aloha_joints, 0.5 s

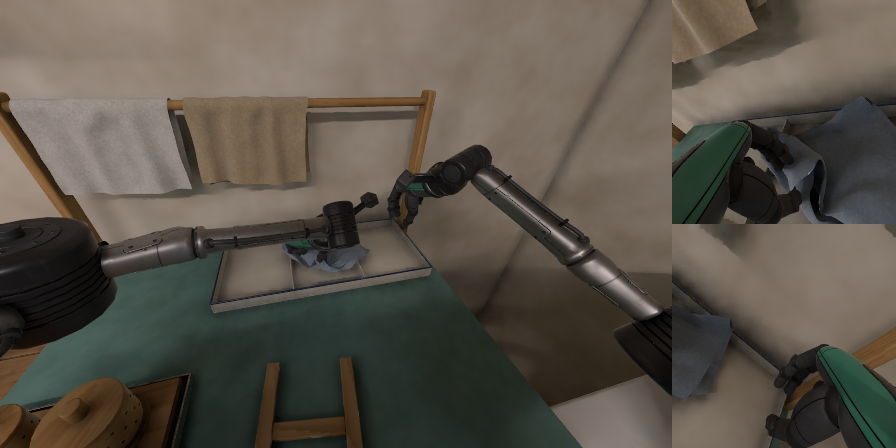R joints 66 45 -43 92 52 -70 19, 644 -224 108, 14 4 -99, 96 23 14, 31, tips 15 24 125, 24 70 126, 7 69 125, -10 41 66, -21 39 60. L joints 95 12 -95 85 41 -95 119, 598 -3 48, 27 -5 -96, -73 -66 -17, 30, tips 15 -25 124, 23 -69 126, 6 -69 125, -10 -40 66, -21 -39 60. Torso joints 240. Base. Head -6 26. Camera 150 -10 422, 83 -9 -55, -10 -100 1
[1.651, 0.213, -1.664, 1.488, 0.711, -1.652, 2.077, 0.31, 0.015, -0.025, 0.124, 0.023, -0.069, 0.126, 0.006, -0.069, 0.125, -0.010, -0.040, 0.066, -0.021, -0.039, 0.060, 1.149, 0.779, -0.745, 1.597, 0.912, -1.221, 0.339, 0.32, 0.015, 0.024, 0.125, 0.024, 0.070, 0.126, 0.007, 0.069, 0.125, -0.010, 0.041, 0.066, -0.021, 0.039, 0.060, 0.240, 0.000, 0.000, 0.000, -0.098, 0.449]

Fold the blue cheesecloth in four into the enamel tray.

[1.615, 0.199, -1.679, 1.447, 0.684, -1.630, 2.090, 0.31, 0.015, -0.025, 0.125, 0.024, -0.069, 0.126, 0.006, -0.070, 0.125, -0.010, -0.040, 0.066, -0.021, -0.039, 0.059, 1.149, 0.780, -0.748, 1.602, 0.902, -1.228, 0.347, 0.32, 0.015, 0.024, 0.124, 0.024, 0.069, 0.126, 0.006, 0.070, 0.125, -0.010, 0.041, 0.066, -0.022, 0.039, 0.059, 0.240, 0.000, 0.000, 0.000, -0.098, 0.450]
